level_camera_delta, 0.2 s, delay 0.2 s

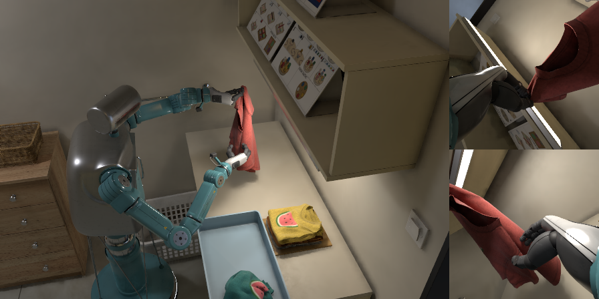R 23 1087 1473, -2 0 100, 100 0 2, 38, tips 15 20 124, 21 73 126, 4 73 125. L 39 843 1536, 73 0 68, -68 -1 73, 0, tips 15 -36 125, 23 -49 125, 3 -51 126. Base. Camera 1378, -2 60 80, 100 3 0

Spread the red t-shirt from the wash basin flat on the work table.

R500500499500500500501t500500500i500499500m500500500 L500500500t502480493i497512496m501506497
